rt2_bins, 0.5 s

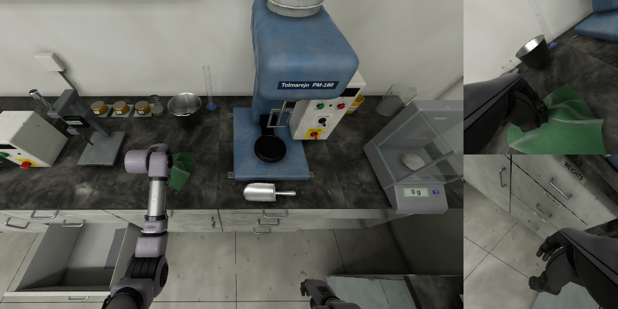R 131 -270 757, -43 0 -90, 90 0 -43, 41, tips 15 19 124, 23 75 125, 5 75 125, -11 40 66, -27 38 59. L 630 273 891, 5 -5 -100, -100 -8 -4, 0, tips 13 -34 124, 21 -49 125, 5 -47 125, -12 -43 56, -28 -40 51. Base. Head 0 57. Camera 230 0 1570, 54 0 -84, 0 -100 0

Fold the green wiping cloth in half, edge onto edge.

0 128 128 128 128 128 128 144 128 128 128 128 128 128 128 128 128 128 128 128 128 128 128 130 128 102 135 135 124 255 128 128 128 128 128 128 128 128 128 128 128 128 128 128 128 128 128 128 128 128
